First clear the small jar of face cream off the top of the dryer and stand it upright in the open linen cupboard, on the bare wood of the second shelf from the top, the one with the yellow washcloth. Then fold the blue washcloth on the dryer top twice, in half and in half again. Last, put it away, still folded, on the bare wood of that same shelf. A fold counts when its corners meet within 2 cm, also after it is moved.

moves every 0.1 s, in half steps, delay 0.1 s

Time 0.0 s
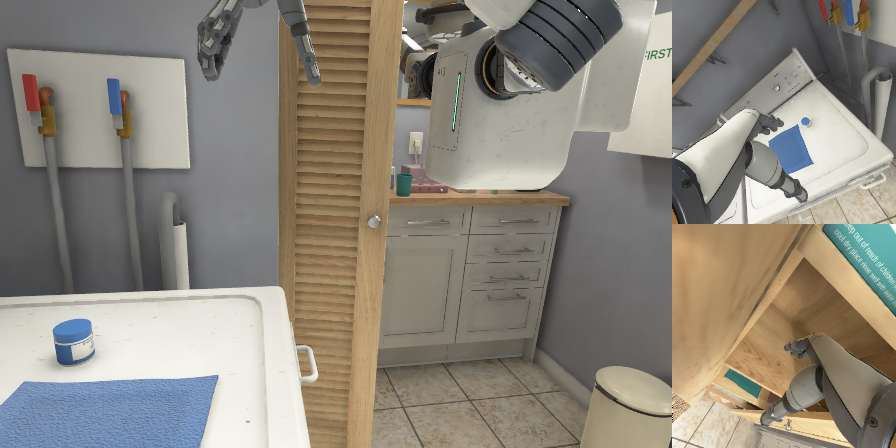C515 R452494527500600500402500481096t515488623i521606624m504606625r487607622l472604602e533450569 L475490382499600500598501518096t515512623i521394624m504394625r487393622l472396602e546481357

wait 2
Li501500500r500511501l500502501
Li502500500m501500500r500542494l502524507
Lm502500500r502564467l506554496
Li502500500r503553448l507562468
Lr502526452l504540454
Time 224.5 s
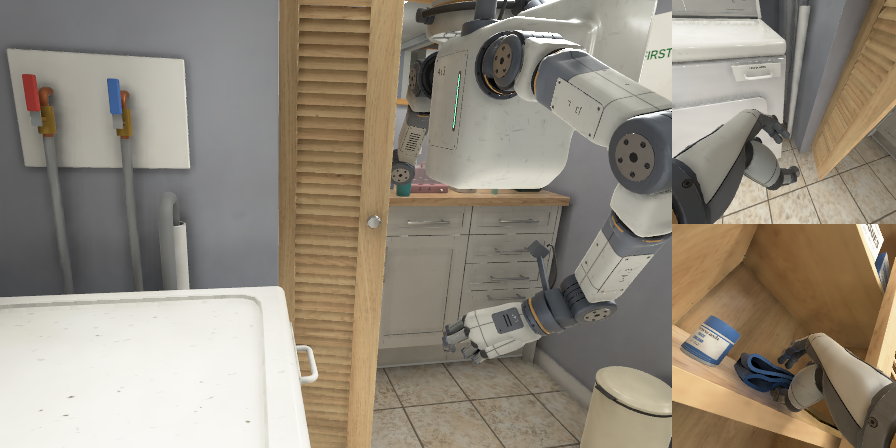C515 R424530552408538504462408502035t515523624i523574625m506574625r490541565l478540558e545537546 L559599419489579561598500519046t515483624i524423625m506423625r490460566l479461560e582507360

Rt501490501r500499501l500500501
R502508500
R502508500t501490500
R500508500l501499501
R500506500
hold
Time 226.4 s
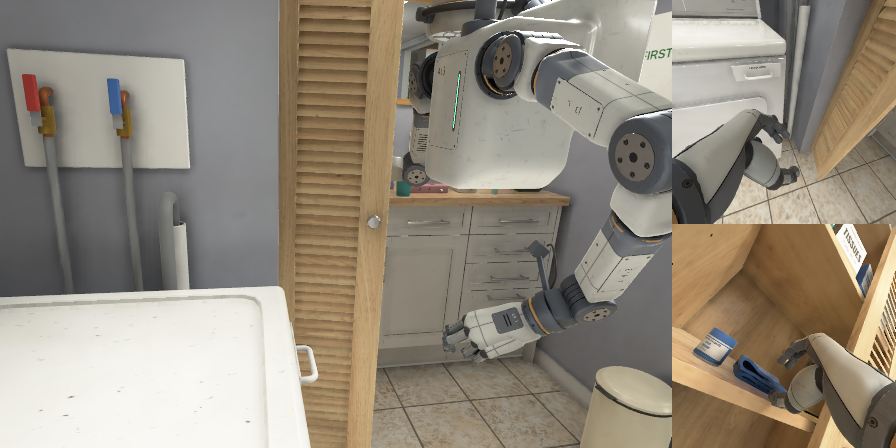C515 R437528551409541504459409502044t515515624i523573625m506573625r490540566l479539559e558537547 L559599419489579561598500519046t515483624i524423625m506423625r490460566l479461560e582507360

R518456501499502484500t500504500
R512450499501500484500t500506500
R508454497501500484500
R506464498499500486500
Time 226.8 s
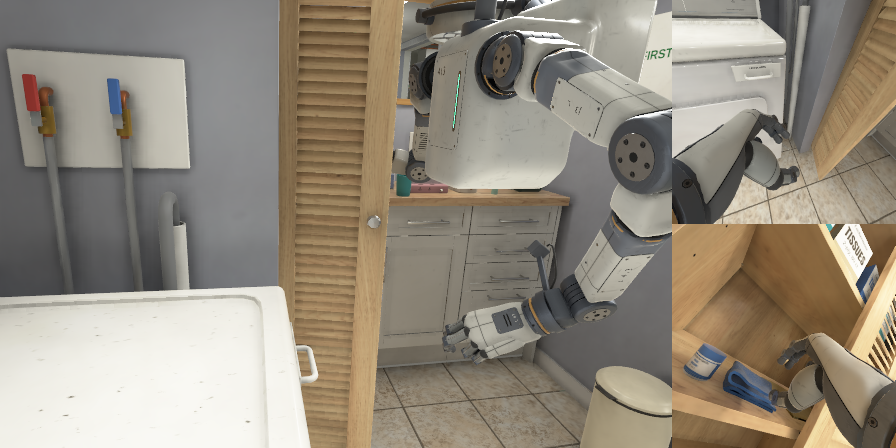C515 R440520551414550504450414502040t515518625i523573625m506573625r490540566l479539559e559535549 L559599419489579561598500519046t515483624i524423625m506423625r490460566l479461560e582507360

R504472498499500490500
R502486500
R500494500
hold
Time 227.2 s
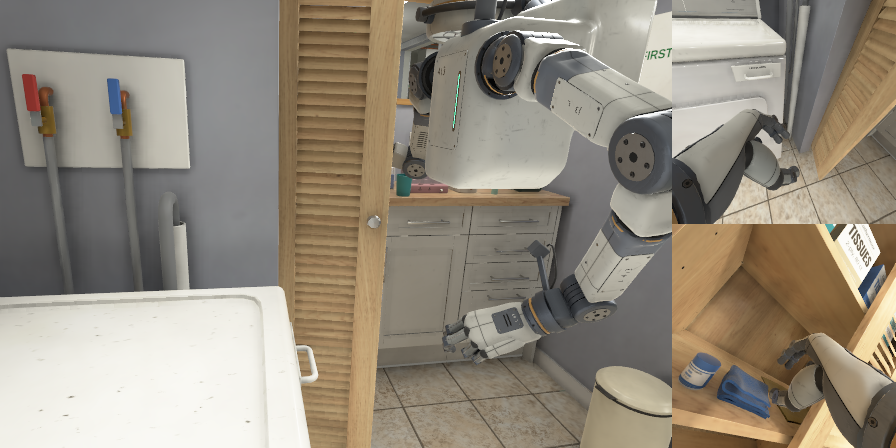C515 R441515551417556504444417502039t515520625i523573625m506573625r490540566l479539559e558533552 L559599419489579561598500519046t515483624i524423625m506423625r490460566l479461560e582507360

R500500500
hold
R496502500500502498500
R492500501500502496500
R482500499497504490500
R470500498497508484500
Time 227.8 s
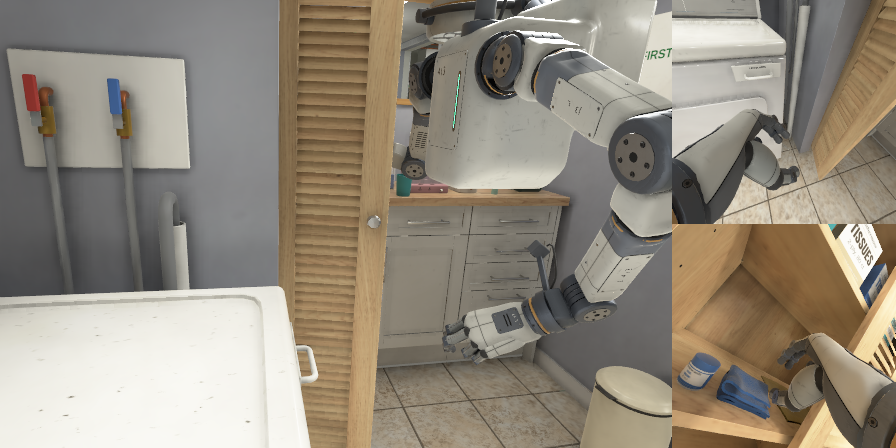C515 R440515551418557504443418503039t515520625i523573625m506573625r490540566l479539559e556534552 L559599419489579561598500519046t515483624i524423625m506423625r490460566l479461560e582507360

R458502497498512478500
R446502496498514472500
R438502501496514470500
R434504507495514468500
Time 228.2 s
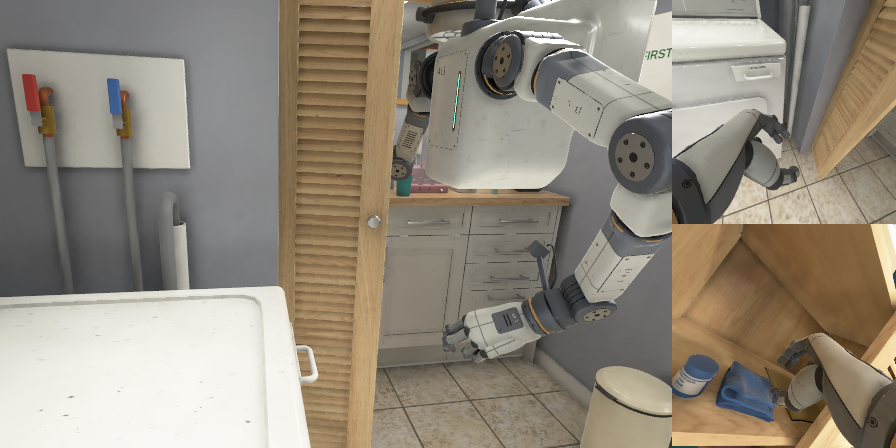C515 R432516550429570509431428509039t515520625i523573625m506573625r490540566l479539559e542534550 L559599419488579561598500519046t515483624i524423625m506423625r490460566l479461560e582507360

R433508513493512466500
R433508519493512466500
R439508519494510470500
R449508518494506476500
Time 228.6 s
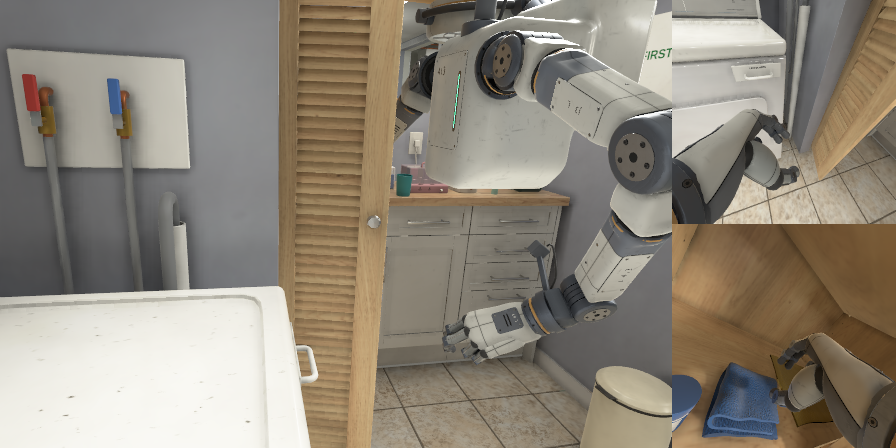C515 R418518553449586511417448520039t515520625i523573625m506573625r490540566l479539559e520525550 L559599419488579561598500519046t515483624i524423625m506423625r490460566l479461560e582507360

R461508515497504482500
R475506510497502488500
R484504503500502494500
hold
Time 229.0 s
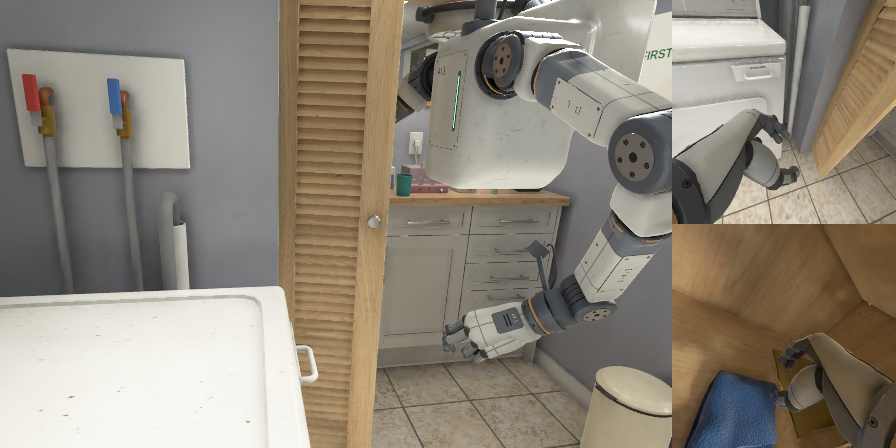C515 R409520557463592510411462524039t515520625i523573625m506573625r490540566l479539559e509517548 L559599419489579561598500519046t515483624i524423625m506423625r490460566l479461560e582507360

R500500500500500500500
hold
R500500500
R494500500
